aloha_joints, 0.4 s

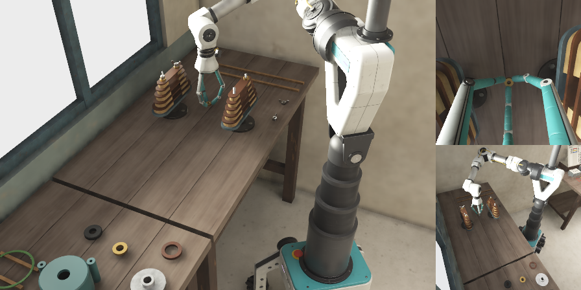R joints 48 95 -67 108 -93 69 86, 349 -482 50, 0 0 -100, -31 95 0, 18, tips 0 -14 199, 14 8 199, -14 8 199. Torso joints 370. Base. Camera 546 1008 1051, -12 -77 -63, -98 17 -3
[0.835, 1.662, -1.175, 1.880, -1.631, 1.200, 1.500, 0.11, 0.000, -0.014, 0.199, 0.014, 0.008, 0.199, -0.014, 0.008, 0.199, 0.370, 0.000, 0.000, 0.000]

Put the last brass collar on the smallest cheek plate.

[0.872, 1.713, -1.111, 1.931, -1.581, 1.289, 1.500, 0.02, 0.000, -0.011, 0.199, 0.010, 0.005, 0.198, -0.009, 0.005, 0.198, 0.370, 0.000, 0.000, 0.000]
